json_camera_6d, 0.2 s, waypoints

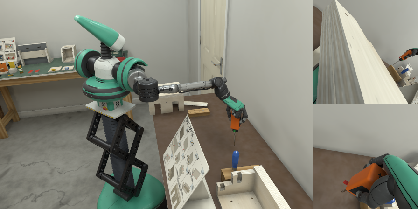R 400 75 1287, 9 88 46, 89 14 -44, 36, tips 15 22 124, 24 74 125, 6 73 125, -10 43 56, -22 42 51. L 67 -51 1898, 10 51 -86, -99 13 -4, 13, tips 13 -30 124, 21 -58 125, 3 -58 125, -13 -57 122, -29 -55 109. Base. Camera 971, -8 -88 -48
{"right": {"position": [0.400, 0.075, 1.287], "rotation": [0.454, -0.448, 0.770, 0.886, 0.138, -0.442], "gripper": 0.036, "thumb": [0.015, 0.022, 0.124], "index": [0.024, 0.074, 0.125], "middle": [0.006, 0.073, 0.125], "ring": [-0.010, 0.043, 0.056], "little": [-0.022, 0.042, 0.051]}, "left": {"position": [0.067, -0.051, 1.898], "rotation": [-0.095, -0.852, -0.515, -0.990, 0.134, -0.040], "gripper": 0.013, "thumb": [0.013, -0.030, 0.124], "index": [0.021, -0.058, 0.125], "middle": [0.003, -0.058, 0.125], "ring": [-0.013, -0.057, 0.122], "little": [-0.029, -0.055, 0.109]}, "base": [0.000, 0.000, 0.000]}

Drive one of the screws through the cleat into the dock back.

{"right": {"position": [0.387, 0.050, 1.337], "rotation": [0.374, -0.470, 0.799, 0.923, 0.110, -0.368], "gripper": 0.021, "thumb": [0.018, 0.056, 0.112], "index": [0.022, 0.057, 0.121], "middle": [0.006, 0.054, 0.119], "ring": [-0.010, 0.043, 0.056], "little": [-0.021, 0.041, 0.051]}, "left": {"position": [0.067, -0.051, 1.899], "rotation": [-0.082, -0.847, -0.525, -0.991, 0.125, -0.046], "gripper": 0.000, "thumb": [0.016, -0.067, 0.107], "index": [0.020, -0.041, 0.119], "middle": [0.004, -0.049, 0.121], "ring": [-0.013, -0.053, 0.120], "little": [-0.027, -0.051, 0.107]}, "base": [0.000, 0.000, 0.000]}
